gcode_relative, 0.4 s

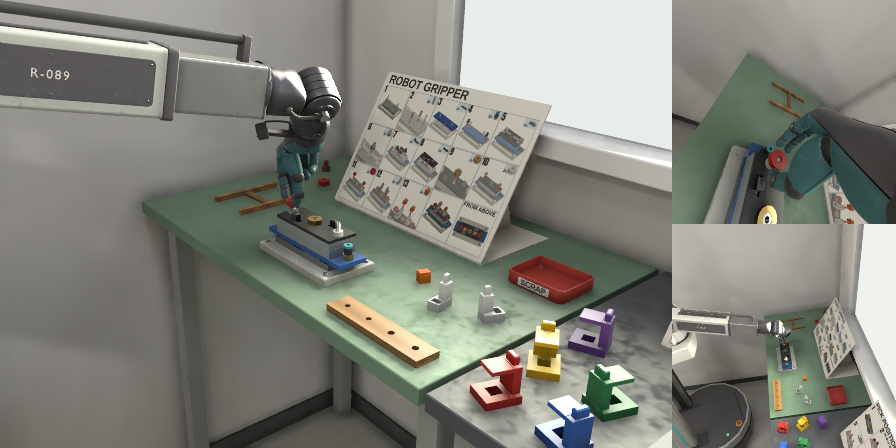R 640 -145 103, 1 -1 -100, 59 81 -1, 33, tips 15 24 122, 24 71 123, 6 72 123, -8 31 78, -18 32 70. Base. Camera -277 -894 529, 75 54 -38, 58 -81 0

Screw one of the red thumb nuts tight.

G91 G1 X-0.7 Y0.6 Z-2.7 A-0.2 B0.3 C49.6 S32.8
